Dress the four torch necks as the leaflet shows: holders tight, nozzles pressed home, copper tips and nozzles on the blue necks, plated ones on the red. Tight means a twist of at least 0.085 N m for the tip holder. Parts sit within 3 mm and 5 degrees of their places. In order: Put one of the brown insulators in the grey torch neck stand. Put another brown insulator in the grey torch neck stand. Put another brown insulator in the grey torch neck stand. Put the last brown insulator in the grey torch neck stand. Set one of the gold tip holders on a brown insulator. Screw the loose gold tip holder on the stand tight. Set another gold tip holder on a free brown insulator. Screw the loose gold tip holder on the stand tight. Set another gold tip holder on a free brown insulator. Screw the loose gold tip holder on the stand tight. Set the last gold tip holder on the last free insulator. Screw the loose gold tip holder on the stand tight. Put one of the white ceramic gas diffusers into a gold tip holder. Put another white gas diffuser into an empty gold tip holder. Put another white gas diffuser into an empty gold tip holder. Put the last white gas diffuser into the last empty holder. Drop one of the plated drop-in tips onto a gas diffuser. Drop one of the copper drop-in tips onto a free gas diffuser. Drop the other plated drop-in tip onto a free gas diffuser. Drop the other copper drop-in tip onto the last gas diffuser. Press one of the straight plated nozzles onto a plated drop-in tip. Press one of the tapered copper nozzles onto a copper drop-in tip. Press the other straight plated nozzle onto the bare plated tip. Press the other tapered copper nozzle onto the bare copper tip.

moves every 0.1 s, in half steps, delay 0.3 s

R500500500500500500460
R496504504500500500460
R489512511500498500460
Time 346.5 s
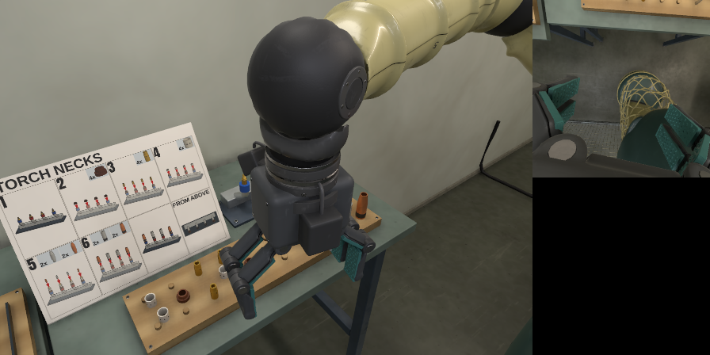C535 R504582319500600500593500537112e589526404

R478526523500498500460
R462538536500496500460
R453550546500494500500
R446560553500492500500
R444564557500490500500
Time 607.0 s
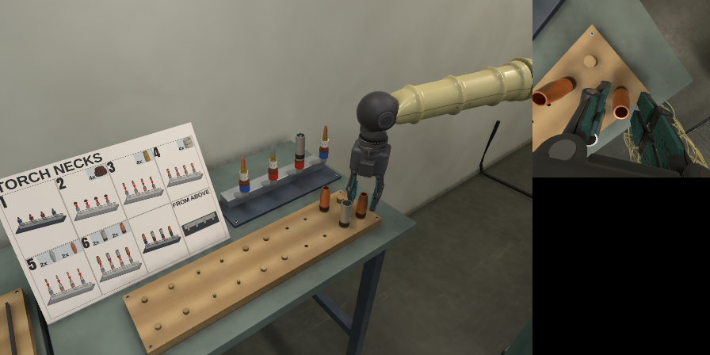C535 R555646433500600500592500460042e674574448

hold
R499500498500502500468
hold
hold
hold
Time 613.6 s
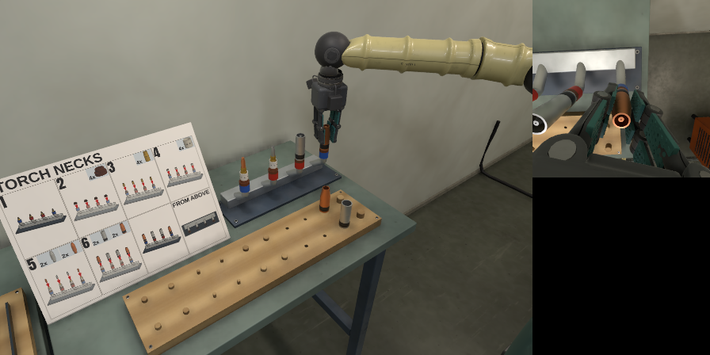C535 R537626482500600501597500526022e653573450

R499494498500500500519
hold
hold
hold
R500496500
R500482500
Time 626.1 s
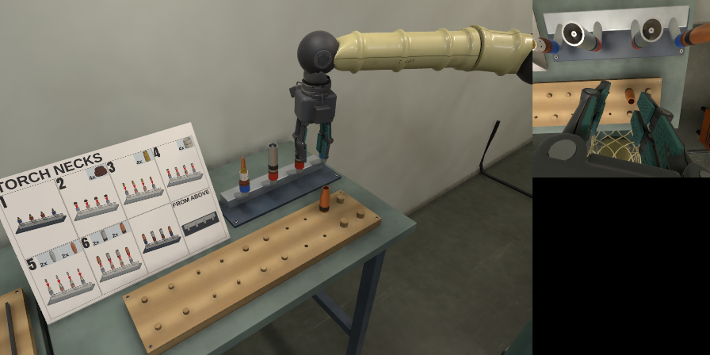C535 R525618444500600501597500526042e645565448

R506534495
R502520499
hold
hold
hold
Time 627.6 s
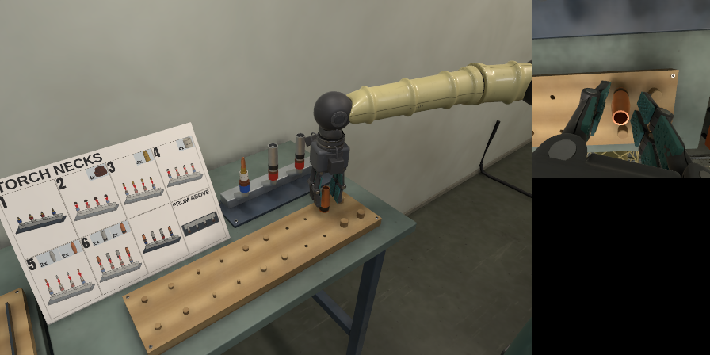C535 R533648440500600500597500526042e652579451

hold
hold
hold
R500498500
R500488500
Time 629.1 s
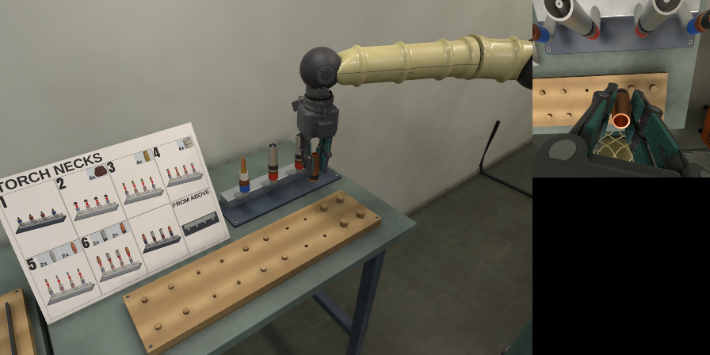C535 R523621441500600499597500526022e644567449

R406458504
R406470504
R407476506
R419488504
R436500503
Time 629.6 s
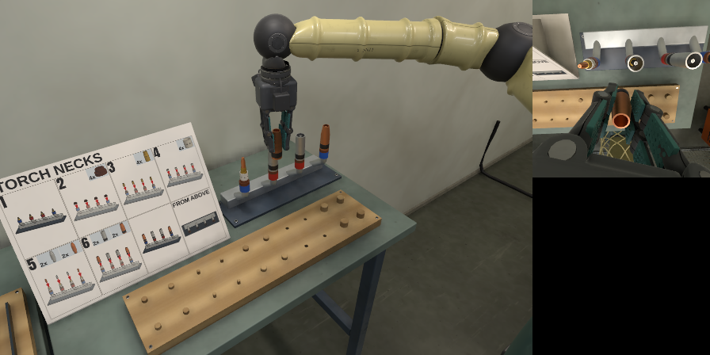C535 R499607442501600499597499526022e621560444

R460510501
R481514502
R496510501501500502500
hold
hold
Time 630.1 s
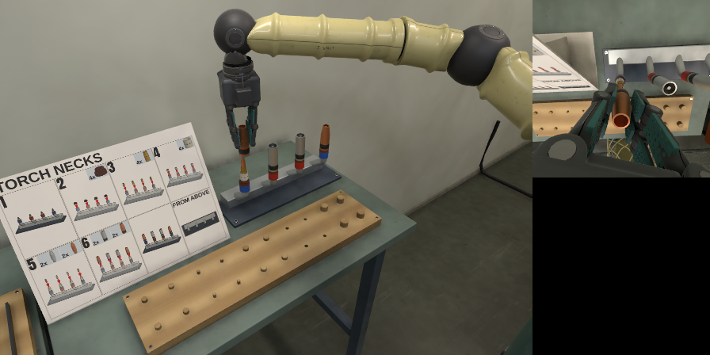C535 R482606443501600500597500526022e602560437

hold
R497510500
R496520501500500497500
R494530499504500492500
R493536498504500486500
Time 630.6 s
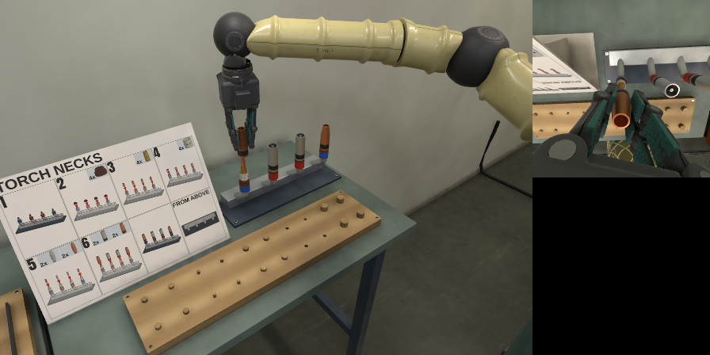C535 R482607443500600500596500526022e601560438

R492536496505500483500
R492532496505500483500
R493524498504500489500
R496518498
R499510498502500499500
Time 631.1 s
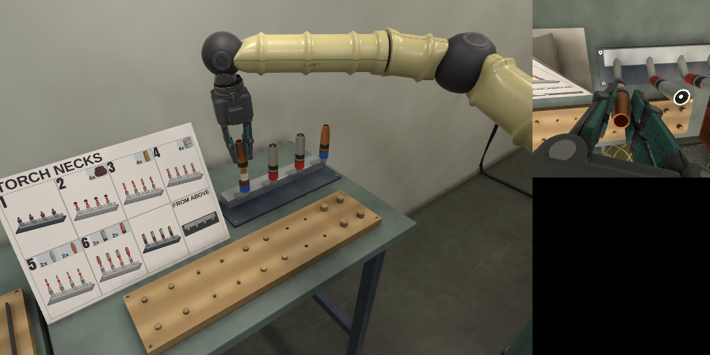C535 R480616443510599503596489526022e595563436

R500504500
R503502500
R504500499
R506500501
R506498501498500501500
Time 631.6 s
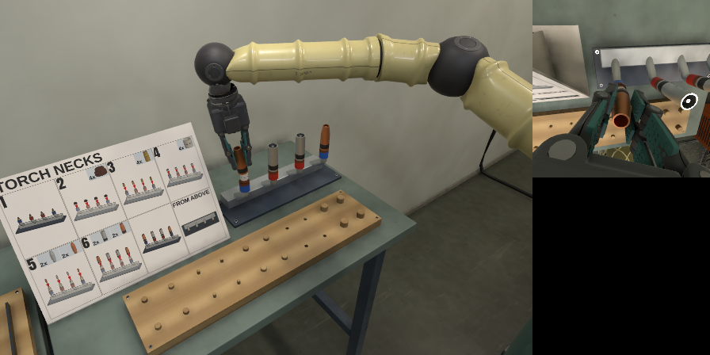C535 R479619443514599504595485526022e591564434

R506498501496500508500
R508500501494500515500
R510502502495500519500
R507504502495500517500
R503506500496500508500
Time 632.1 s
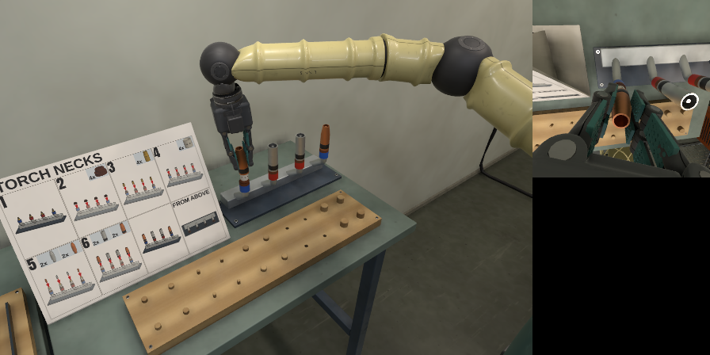C535 R480620443510599503596490526022e594564436

R499506498
R497506497
R499502498
hold
hold
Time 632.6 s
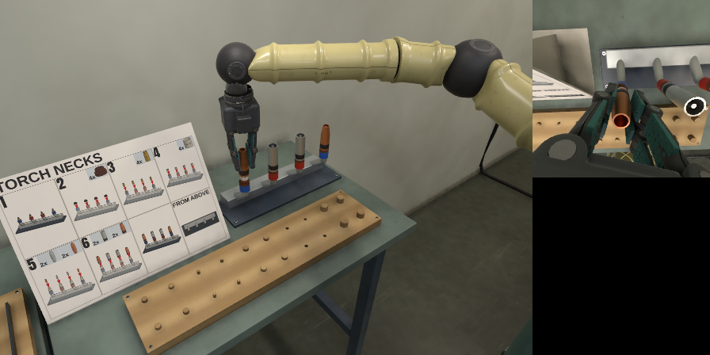C535 R481621443500600500597500526022e602567440

R500508500
R500518500
R500522500
R500522500
R499524498
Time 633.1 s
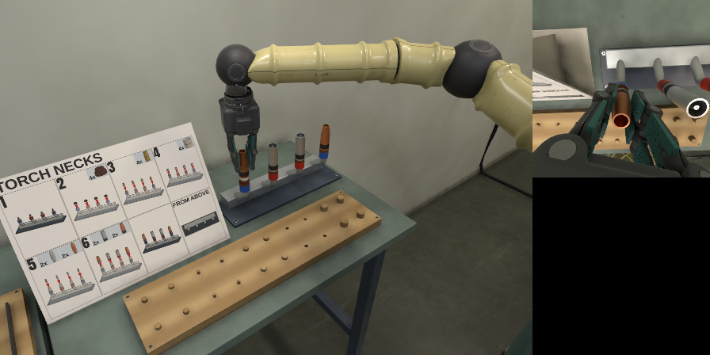C535 R481623443500600500597500526022e601567440

R499522498
R499524498
R500520500
R500514500
R499506498
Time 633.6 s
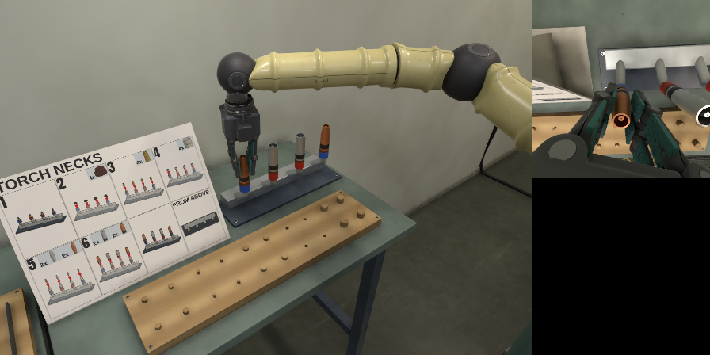C535 R481626443500600500597500526022e601569440

R499500498
R499494498
hold
hold
R499494498501500502519
hold
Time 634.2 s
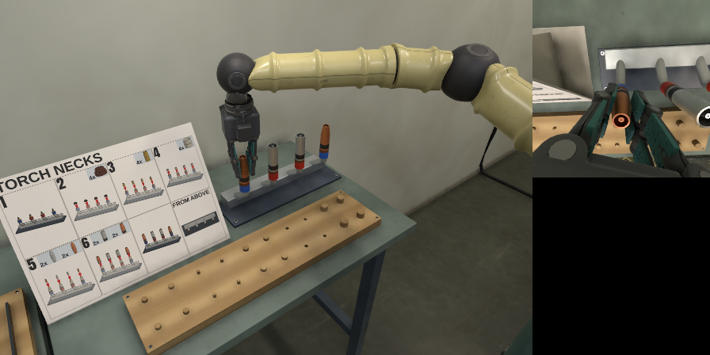C535 R481626443500600500597500526022e602569440

R500494500500500500500
hold
R500496500
R500486497
R500466497
R500444500
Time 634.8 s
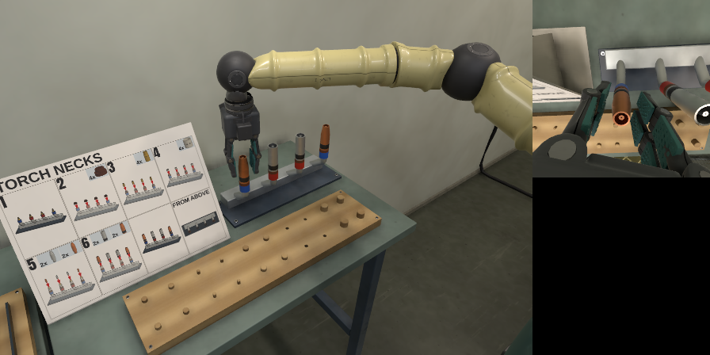C535 R481625443500600500597500526041e602569440

R503426497
R507414492
R514416479
R524426466e517468496
R530448458
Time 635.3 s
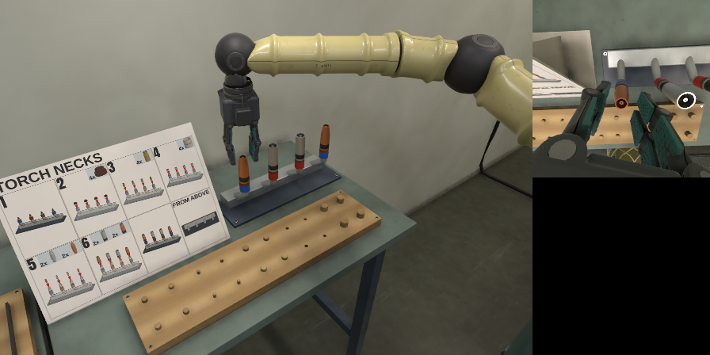C535 R482614443500600500597500526041e602563439

R530470458
R524488466
R517496476
R510500487
R503500495
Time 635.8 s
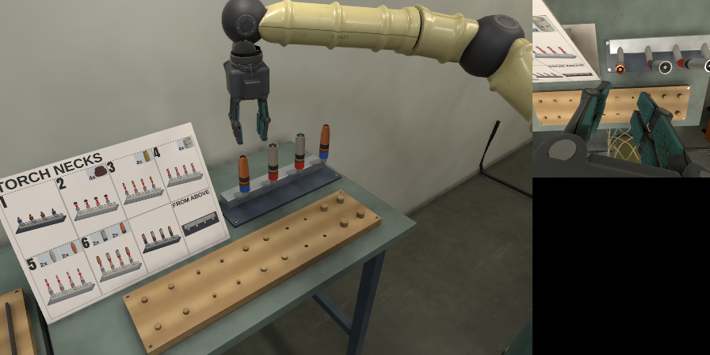C535 R488597434500600500597500526041e607555438

hold
hold
hold
hold
hold
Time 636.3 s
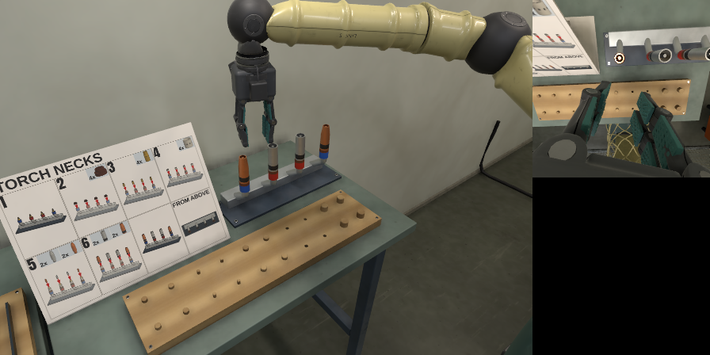C535 R490597431500600500597500526041e609554438

hold
hold
hold
hold
hold
